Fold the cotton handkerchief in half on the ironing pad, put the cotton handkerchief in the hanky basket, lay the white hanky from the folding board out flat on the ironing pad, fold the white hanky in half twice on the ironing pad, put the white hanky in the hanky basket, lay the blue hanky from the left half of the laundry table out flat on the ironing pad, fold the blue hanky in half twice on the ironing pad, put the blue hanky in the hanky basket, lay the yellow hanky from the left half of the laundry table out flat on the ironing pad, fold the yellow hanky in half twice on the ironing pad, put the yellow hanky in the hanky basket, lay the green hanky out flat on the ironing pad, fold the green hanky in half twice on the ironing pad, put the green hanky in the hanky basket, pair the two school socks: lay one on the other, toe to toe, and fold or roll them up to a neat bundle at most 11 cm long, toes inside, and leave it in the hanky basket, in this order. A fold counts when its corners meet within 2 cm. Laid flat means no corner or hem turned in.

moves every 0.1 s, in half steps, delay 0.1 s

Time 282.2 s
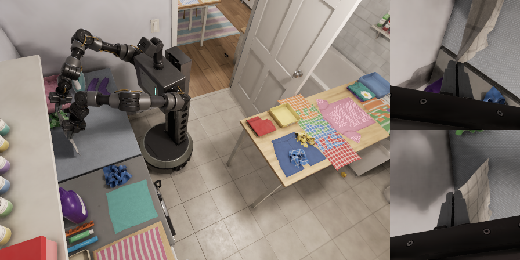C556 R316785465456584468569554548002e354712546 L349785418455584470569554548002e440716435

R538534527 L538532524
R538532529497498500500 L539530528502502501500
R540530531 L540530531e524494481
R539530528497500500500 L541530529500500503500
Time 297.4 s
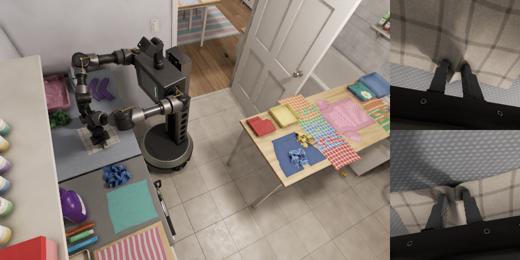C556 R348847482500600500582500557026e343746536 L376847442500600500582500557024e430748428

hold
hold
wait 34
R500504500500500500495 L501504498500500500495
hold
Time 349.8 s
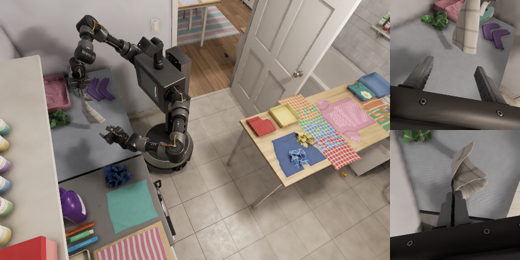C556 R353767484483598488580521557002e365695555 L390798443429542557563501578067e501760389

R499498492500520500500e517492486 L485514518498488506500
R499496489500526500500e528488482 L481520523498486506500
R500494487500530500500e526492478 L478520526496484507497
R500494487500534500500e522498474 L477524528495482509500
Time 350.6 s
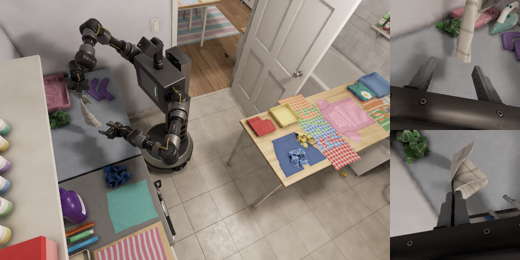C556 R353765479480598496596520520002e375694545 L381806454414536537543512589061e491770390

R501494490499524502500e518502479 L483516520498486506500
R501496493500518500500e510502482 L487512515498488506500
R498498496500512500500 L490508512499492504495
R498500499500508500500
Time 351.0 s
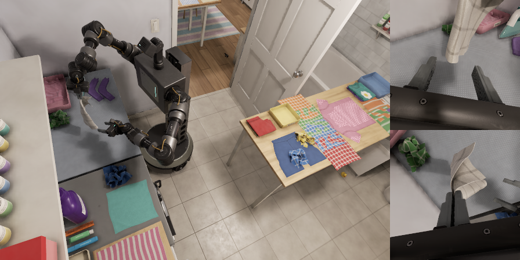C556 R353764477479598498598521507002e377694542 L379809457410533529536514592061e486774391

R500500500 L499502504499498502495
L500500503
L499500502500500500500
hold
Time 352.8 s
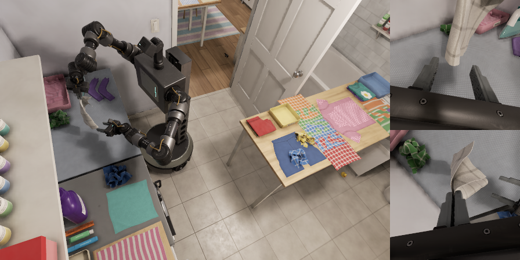C556 R353764477479598498598521505002e377694541 L373811458412534534540512591054e482776392

L449518514504516495500e454498511
L451518518503514497500e449496514
L455518520503510497500e453504515
L462516518501508498500e462510515
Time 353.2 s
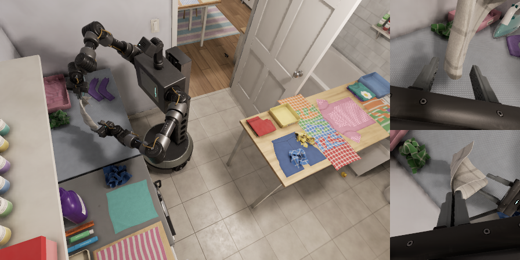C556 R353765477479598498598521505002e378694541 L363815461417535543549509587054e472776396

L470512514501506498500e467510514
L481508510e479504509
L491504505
L497502500500500500500
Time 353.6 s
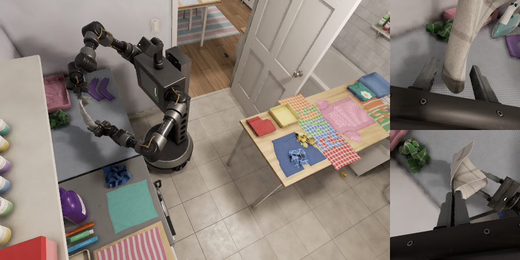C556 R353764477479598498598521505002e378694541 L359816464418535546552508585054e467778397

L500500500
L500498500500500500495
hold
L500500500500500500495
L500500500500500500495
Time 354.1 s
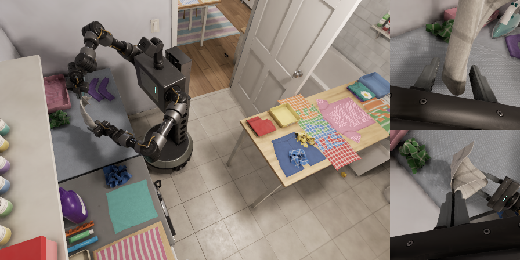C556 R353764477479598498598521505002e377694541 L359816464418535546552508585049e467778398

hold
L500500500500500500495
hold
L502500501
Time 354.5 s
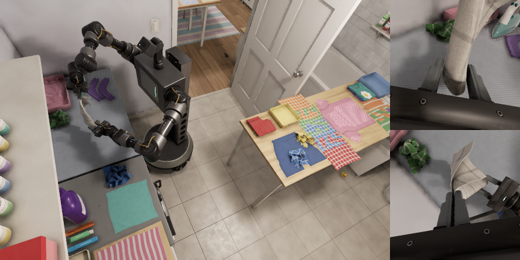C556 R353764477479598498598521505002e377694541 L358816464418535546552508585039e467778398

L502500501500500500495
hold
L500500500500500500495
hold
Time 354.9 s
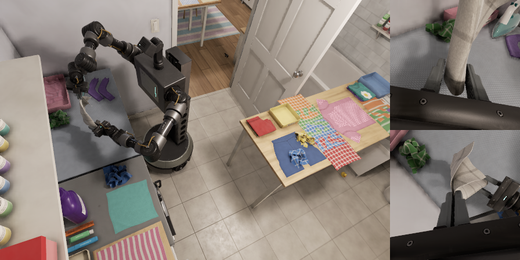C556 R353764477479598498598521505002e377694541 L359816464418535546552508585034e467778398

L500498500500500500495
hold
L500500500500500500495
L500500500
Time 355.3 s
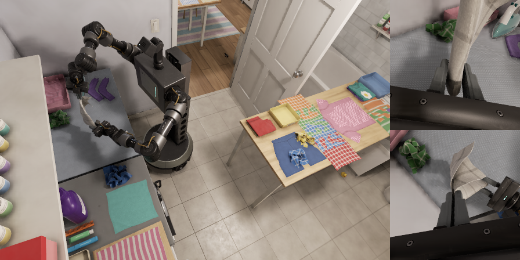C556 R353764477479598498598521505002e378694541 L359816464418535546552508585019e467778398

L500500500500500500497
hold
hold
hold
L500500500500500500495
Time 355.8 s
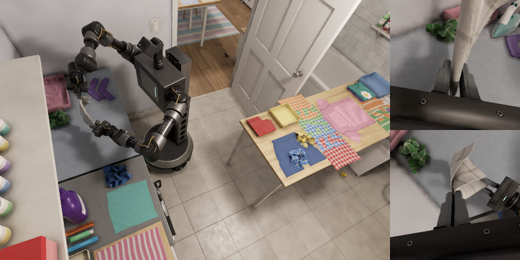C556 R353764477479598498598521505002e378694541 L359816464418535546552508585016e467778398

hold
L500500500500500500497
hold
L502500501500500500497
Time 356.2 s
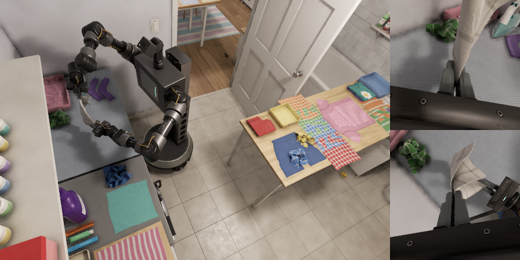C556 R353764477479598498598521505002e378694541 L359816464418535546552508585005e467778398

hold
hold
hold
hold
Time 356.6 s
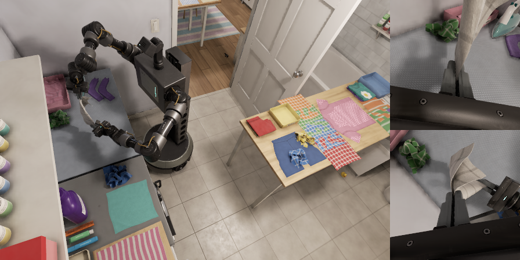C556 R353764477479598498598521505002e378694541 L359816464418535546552508585002e467778398

L500500500500500500504
hold
hold
hold
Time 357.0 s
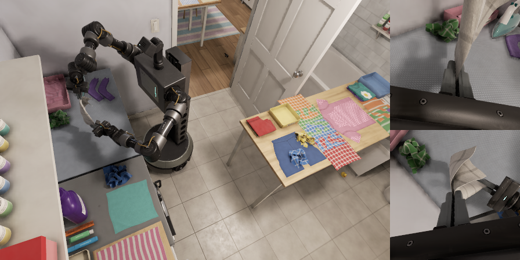C556 R353764477479598498598521505002e378694541 L359817464418535546552508585002e467778398

hold
hold
hold
hold
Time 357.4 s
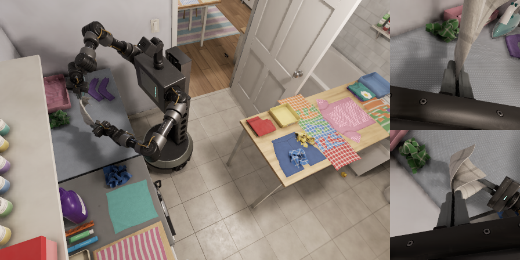C556 R353764477479598498598521505002e378694541 L359817464418535546552508585002e467778398

R497510497496498499500 L499502489494502495500
R492520494491494498500 L501506474486506491500
R488532493487490497500 L499512460479508485500
R485540490485488496500 L500514453474510481500
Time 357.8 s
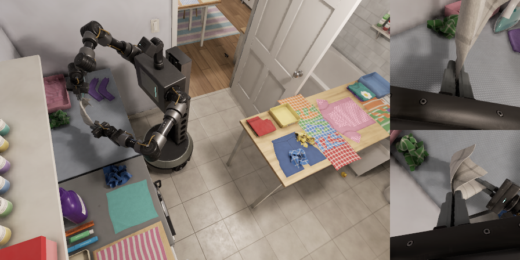C556 R352767476480598494598521507002e375695543 L359817460421541546554511583002e467775397

R485544487483488496500 L500514448471512478500
R488544487483488496500 L502514444470512480500
R488544487481488495500 L502512444470510480500e480436512
R486546488483488496500 L504508443471510478500
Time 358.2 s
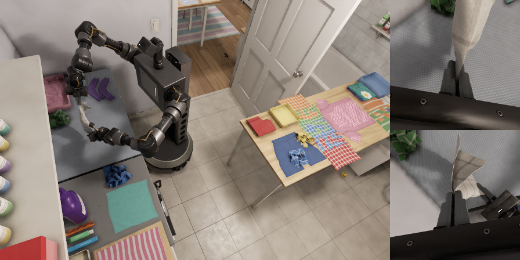C556 R349776473484597481597519513002e363700548 L359821449432560542563519576002e464764398

R485546490483488496500e453532528 L504506443471512478500
R486548488481486497500e453532528 L502506442471512478500
R489550485483486496500e454540527 L502506442470510480500
R490552484483486496500e456546521 L502504444470510480500
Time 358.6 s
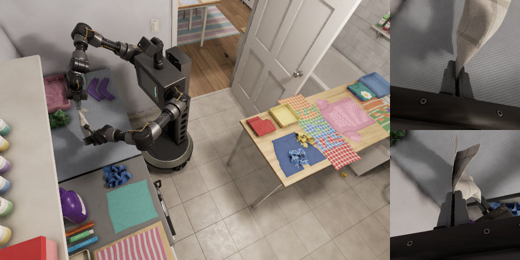C556 R346786471488594468596519520002e353707554 L359822437445577533572524566002e458752402

R490552484483488496500 L502502444471512478500
R490552484483488496500 L502500444471512478500
R491552482483488496500 L501500446473510480500
R491550479483486496500 L500498448471510481500
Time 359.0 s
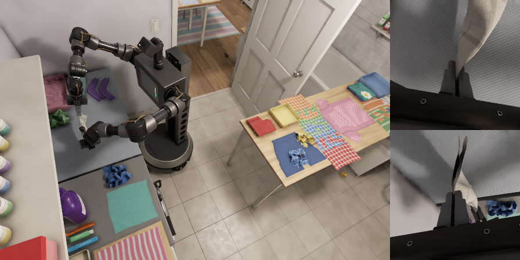C556 R344797467495590456595518526002e345717558 L360822425459589519580525554002e450743409

R492550475481486497500 L501498449470512480500
R493550474481488497500 L500500450470512480500
R495546475483488496500e476552503 L499500455471510481500
R495542478485488496500e482544503 L498498459476508482500e456502546
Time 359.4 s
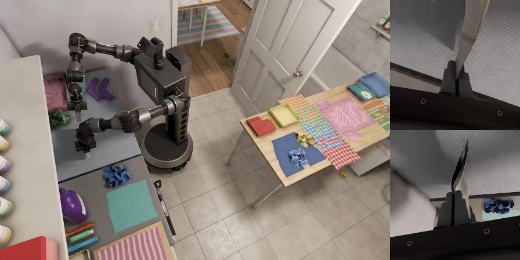C556 R342808462501584445593520532002e338729560 L360822415472596503587523543002e441738419

R497530485488492498500 L500498469482506487500e466506534
R498520490493496499500 L501500480486504491500e478512520
R500510494496498499500 L502500488e488506511
hold
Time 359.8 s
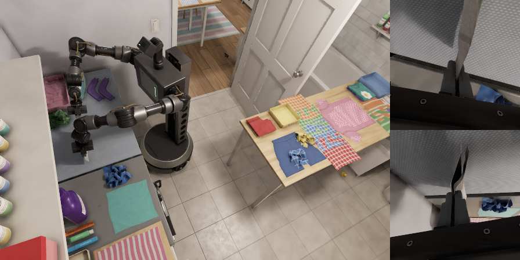C556 R341814459506579439591521536002e335736560 L359822409480598493591521536002e434739426

hold
hold
hold
hold
hold
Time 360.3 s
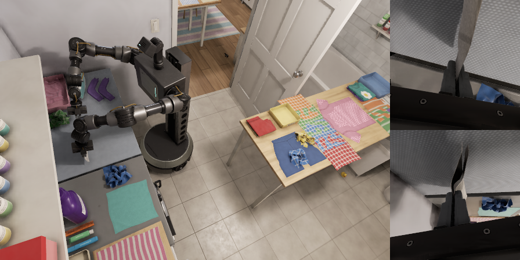C556 R341814459506579439591521536002e335737560 L359822409480598492591521536002e433739427

hold
R503508503500500503500 L501508498499500502500
R503518505499500504500 L504518498499500504500
R514526509498500506500 L514526502498500506500e521520466
R522526511498500506500 L523526506498500506500
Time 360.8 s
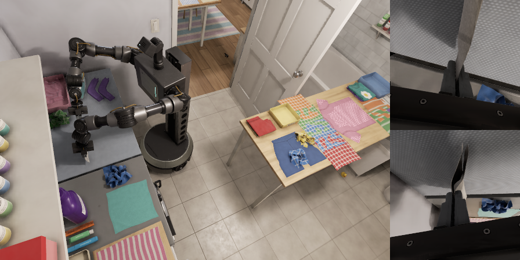C556 R342816460504579438591523536002e334739561 L360824409479597492590523536002e436741423

R531524513498500509500 L529526509496500507500
R532524514498500509500 L531522513496500507500
R534524516497500510500 L532522514496500507500
R534524516495498509500 L531522513497502510500
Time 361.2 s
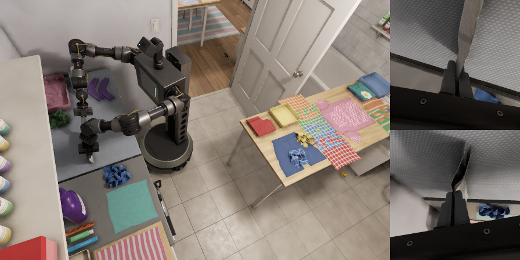C556 R347821462500578437589528535002e334740561 L365829411474596489589528536002e441742417

R532522514497498510500 L528522510495502512500
R529522512495500512500 L528522510495500512500
R529526512493500518500e504510480 L525522511494500516500
R529528512492500522500 L524524509493500520500
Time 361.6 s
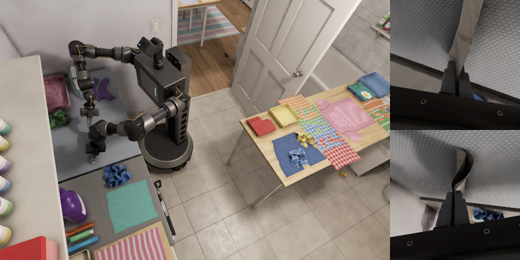C556 R355826465494575434586537534002e333743558 L371834413466593486586537534002e451745409

R528526510492500522500 L522522508492500522500
R527524512492500522500 L524522509492500522500
R528522513492500519500 L525520511490500521500e532518477
R531520513492500519500 L525518511492500519500e530518480
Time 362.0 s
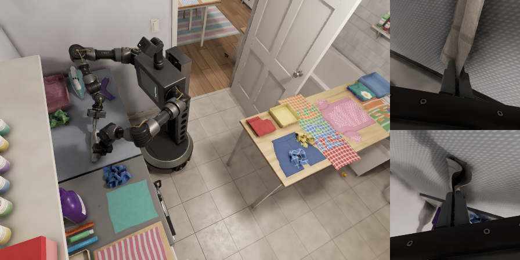C556 R360832467483569430579552532002e334748553 L376839415452586481580552532002e458749403

R532520514492500519500 L528516510493500518500e530520480
R531518513493502518500 L529516512493500518500
R531518513494502513500 L528516510494500513500
R529518512497500510500 L525516511497500510500
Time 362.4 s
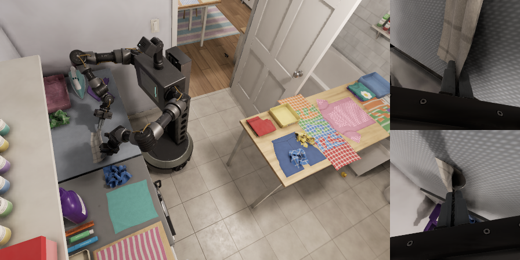C556 R366835469475563427573562529002e336752547 L381842417442579477573562529002e463752400

R521514510498500506500 L519512508496500507500
R513510506499500504514e506520487 L513508506
R505504504499500502512e500512497 L507504504499500502500
R502502501499500502500e502506501
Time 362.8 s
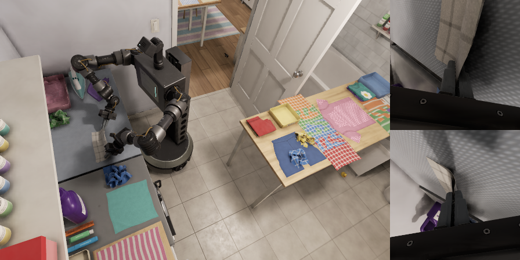C556 R371838471472560426569567528004e337757542 L385844419438574475569567527003e466756398

Re501500498
R502500501
R497498510
R493498520
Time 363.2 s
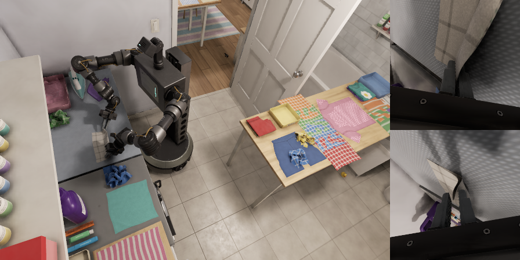C556 R371838471471560425569567527014e337757543 L386844419438574475569567527003e466756398

R490496531
R490496536 L500500500
R486494538
R486492538501500498500
